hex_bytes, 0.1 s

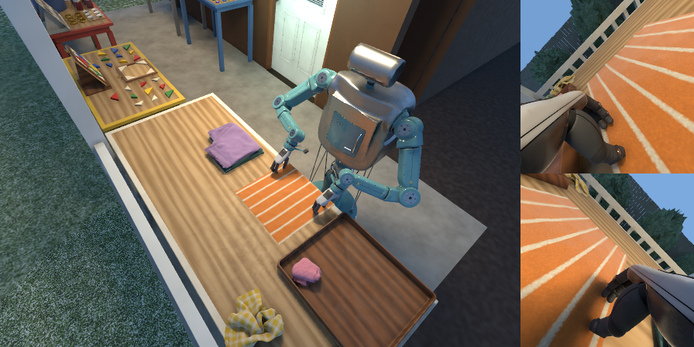R 153 1155 986, -1 100 -1, -80 -2 -60, 41, tips 14 14 125, 21 70 125, 4 70 125. L 343 1155 732, -1 100 -1, 80 1 60, 41, tips 15 -14 124, 21 -70 126, 4 -70 125. Base. Camera 1970, 3 77 64, 100 -4 0

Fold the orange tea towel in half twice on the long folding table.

800800800800800800ADF8008008008007EC8008007EC800800800800800800800AE07FB7F4800800819800800814800800800800
